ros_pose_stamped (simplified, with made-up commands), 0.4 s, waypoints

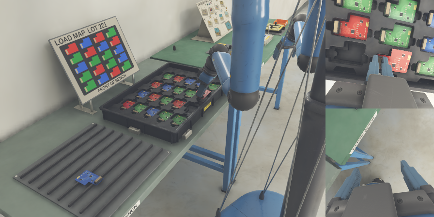R 341 -474 114, 39 -20 -90, -45 -89 0, 94. L 398 86 67, 35 11 -93, 33 -95 1, 10. Base. Camera -486 962 729, 69 -51 -51, -62 -79 -4
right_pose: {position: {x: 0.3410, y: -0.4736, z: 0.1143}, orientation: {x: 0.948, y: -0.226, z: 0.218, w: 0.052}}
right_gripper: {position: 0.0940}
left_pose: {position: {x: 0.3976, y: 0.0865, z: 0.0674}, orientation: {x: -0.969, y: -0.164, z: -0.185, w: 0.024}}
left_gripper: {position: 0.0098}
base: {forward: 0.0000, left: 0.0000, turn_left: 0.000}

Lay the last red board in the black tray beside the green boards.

right_pose: {position: {x: 0.3412, y: -0.4736, z: 0.1142}, orientation: {x: 0.948, y: -0.226, z: 0.218, w: 0.052}}
left_pose: {position: {x: 0.3972, y: 0.0866, z: 0.0588}, orientation: {x: -0.970, y: -0.163, z: -0.180, w: 0.026}}
left_gripper: {position: 0.0000}
base: {forward: -0.0001, left: -0.0001, turn_left: 0.000}
